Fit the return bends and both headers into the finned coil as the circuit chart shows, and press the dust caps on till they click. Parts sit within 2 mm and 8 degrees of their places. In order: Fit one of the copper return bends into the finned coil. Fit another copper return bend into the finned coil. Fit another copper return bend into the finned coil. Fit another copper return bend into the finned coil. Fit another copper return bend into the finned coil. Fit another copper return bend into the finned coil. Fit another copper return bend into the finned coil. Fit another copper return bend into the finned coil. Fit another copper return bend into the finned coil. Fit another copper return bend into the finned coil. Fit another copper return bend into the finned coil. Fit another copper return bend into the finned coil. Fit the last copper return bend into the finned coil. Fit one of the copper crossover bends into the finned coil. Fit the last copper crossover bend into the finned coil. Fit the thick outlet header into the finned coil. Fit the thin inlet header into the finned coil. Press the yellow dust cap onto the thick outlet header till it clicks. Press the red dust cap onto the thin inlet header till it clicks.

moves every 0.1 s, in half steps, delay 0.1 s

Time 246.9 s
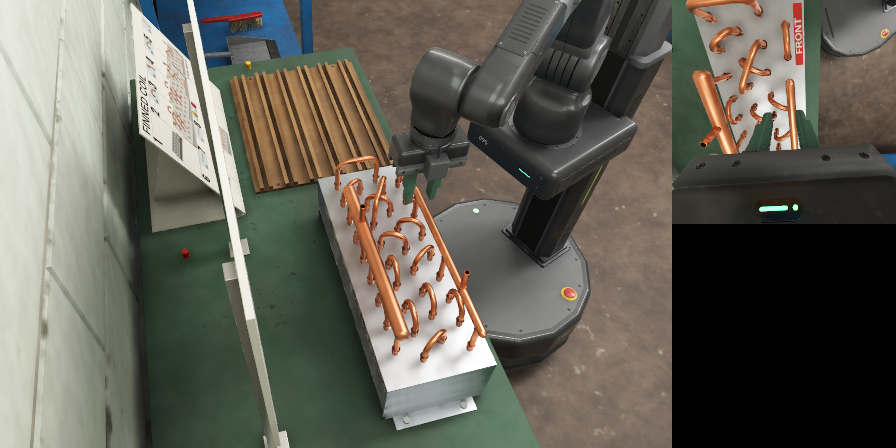C551 R533678413498600500597502525030e594574466

R454502603504502501500
R454504603
R453508601
R451512600503502501500
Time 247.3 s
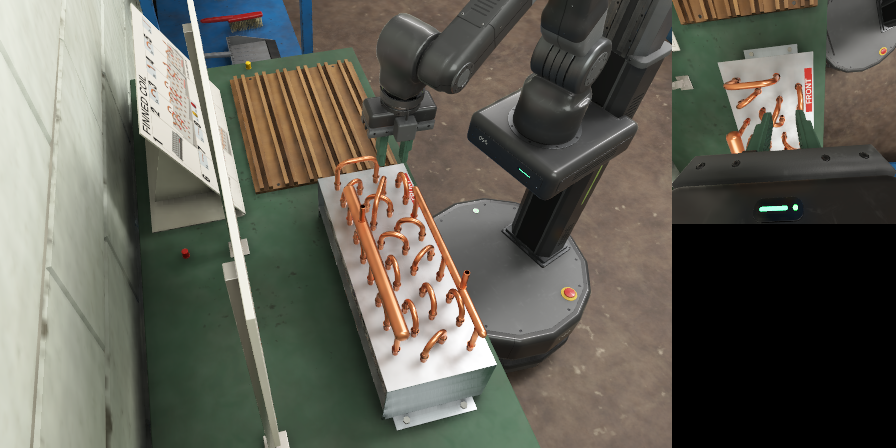C551 R523679435498600502597502524030e592572475

R451514600504502501500
R450518598504502501500
R449522596504502501500
R447526595504500501500
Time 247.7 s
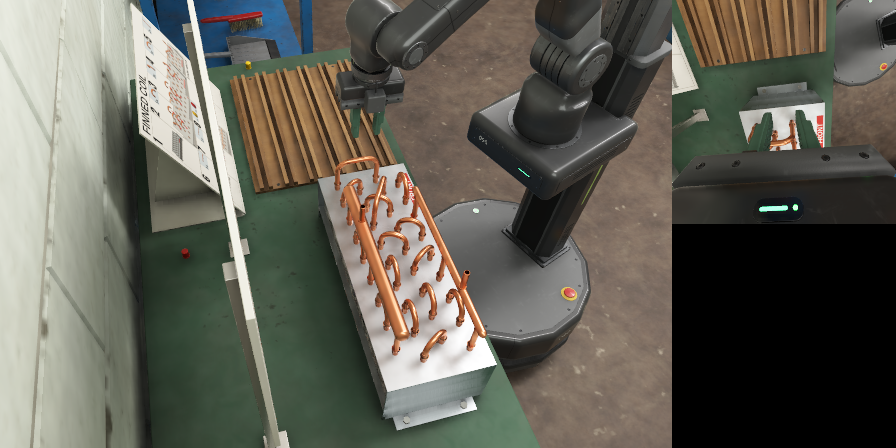C551 R512683456498600504597501522030e586572480

R446526593504500501500
R446528593504502501500
R445528591504502499500
R445528591
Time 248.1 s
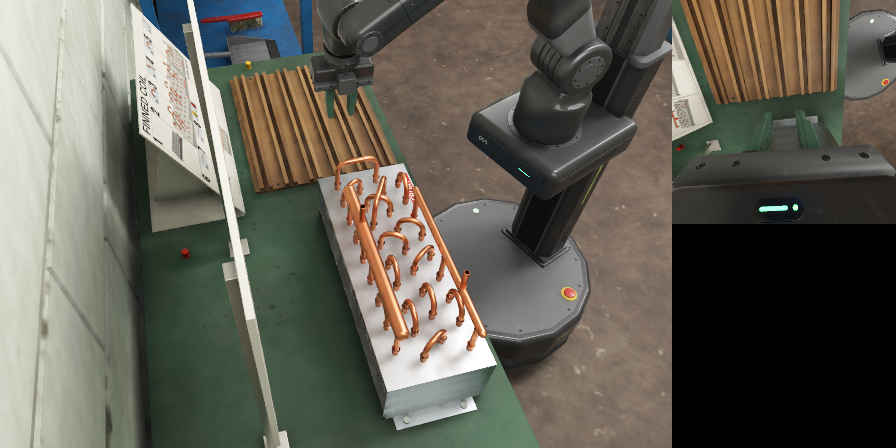C551 R499690479499600506598500522030e573576485

R445528591504500501500
R445528591
R445528591503502501500
R445528591503502501500
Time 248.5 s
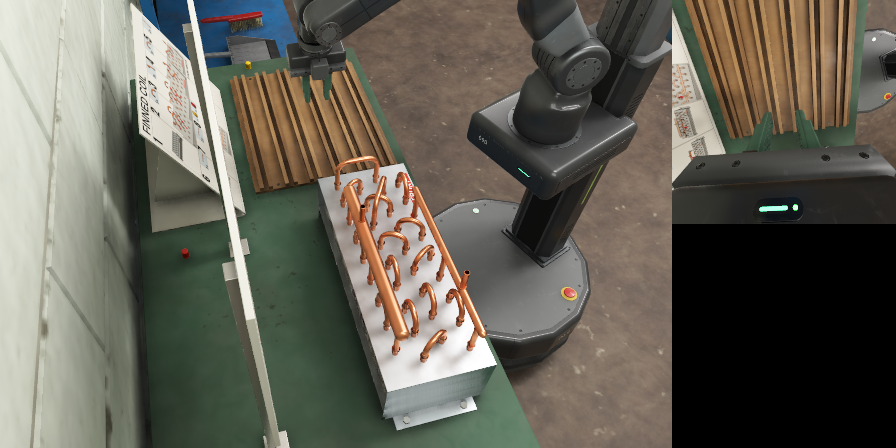C551 R488695496500600508598499521030e564580490

R445528591
R445528590504502501500
R445528590
R445528590
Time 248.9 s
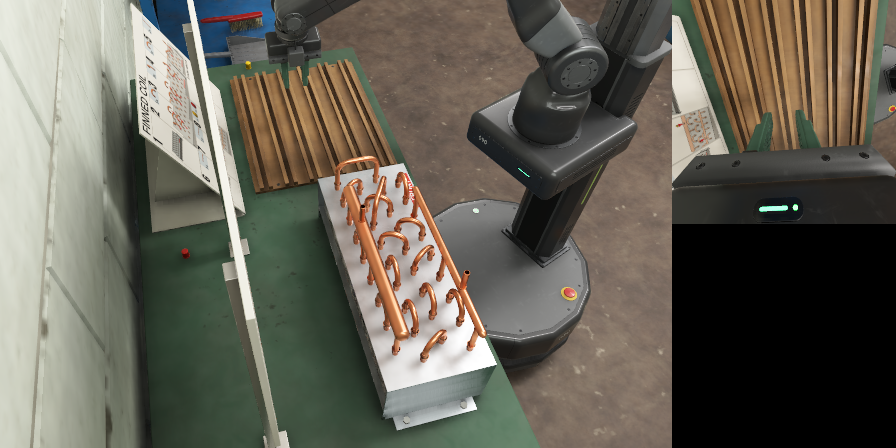C551 R474703518500600510598498520030e549591499

R445528590
R445528590503500501500
R447528589
R447530589503502501500
